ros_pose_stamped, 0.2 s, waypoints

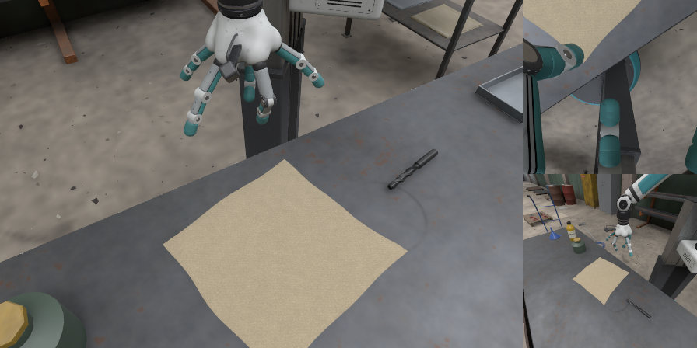R -22 -462 207, 0 0 -100, -70 71 0, 101, tips 0 -47 147, 111 -36 130, 69 95 130, -6 9 147, -111 -36 130. Camera 144 -914 587, -20 61 -76, 96 28 -3
pose: {position: {x: -0.0216, y: -0.4623, z: 0.2073}, orientation: {x: -0.378, y: 0.926, z: 0.001, w: 0.003}}
gripper: {position: 0.1007}
thumb: {thumb_x: 0.0000, thumb_y: -0.0473, thumb_z: 0.1466}
index: {index_x: 0.1112, index_y: -0.0359, index_z: 0.1296}
middle: {middle_x: 0.0686, middle_y: 0.0950, middle_z: 0.1298}
ring: {ring_x: -0.0063, ring_y: 0.0086, ring_z: 0.1466}
little: {little_x: -0.1112, little_y: -0.0359, little_z: 0.1296}

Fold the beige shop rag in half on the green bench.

pose: {position: {x: -0.0315, y: -0.4815, z: 0.1986}, orientation: {x: -0.570, y: 0.822, z: -0.003, w: 0.002}}
gripper: {position: 0.1009}
thumb: {thumb_x: 0.0000, thumb_y: -0.0467, thumb_z: 0.1462}
index: {index_x: 0.1112, index_y: -0.0366, index_z: 0.1295}
middle: {middle_x: 0.0688, middle_y: 0.0952, middle_z: 0.1295}
ring: {ring_x: -0.0063, ring_y: 0.0084, ring_z: 0.1465}
little: {little_x: -0.1112, little_y: -0.0366, little_z: 0.1295}
